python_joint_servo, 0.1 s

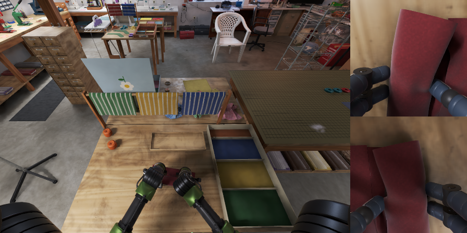R joints -41 -16 112 -31 -71 -126, 360 -50 21, -1 0 -100, -99 17 1, 42, tips 0 -34 145, 12 25 147, -12 26 147. L joints -28 -18 113 -13 -59 -159, 383 84 22, -1 0 -100, 99 -17 -1, 40, tips 0 30 145, 12 -27 146, -12 -27 146. Torso joints 677. Base. Head 0 48. Camera 111 0 881, 67 0 -74, 0 -100 0
right.servo_j([-0.709, -0.274, 1.948, -0.540, -1.240, -2.199])
right.gripper.move(0.042)
right.move_thumb(0.000, -0.034, 0.145)
right.move_index(0.012, 0.025, 0.147)
right.move_middle(-0.012, 0.026, 0.147)
left.servo_j([-0.487, -0.310, 1.980, -0.232, -1.021, -2.768])
left.gripper.move(0.040)
left.move_thumb(0.000, 0.030, 0.145)
left.move_index(0.012, -0.027, 0.146)
left.move_middle(-0.012, -0.027, 0.146)
torso.move(0.677)
base.move(0.000, 0.000, 0.000)
head.move(-0.001, 0.837)

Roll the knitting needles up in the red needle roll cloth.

right.servo_j([-0.702, -0.270, 1.975, -0.531, -1.266, -2.222])
right.gripper.move(0.030)
right.move_thumb(0.000, -0.027, 0.144)
right.move_index(0.012, 0.020, 0.146)
right.move_middle(-0.012, 0.021, 0.146)
left.servo_j([-0.485, -0.306, 2.008, -0.226, -1.052, -2.779])
left.gripper.move(0.032)
left.move_thumb(0.000, 0.025, 0.144)
left.move_index(0.012, -0.023, 0.145)
left.move_middle(-0.012, -0.023, 0.145)
head.move(-0.004, 0.837)
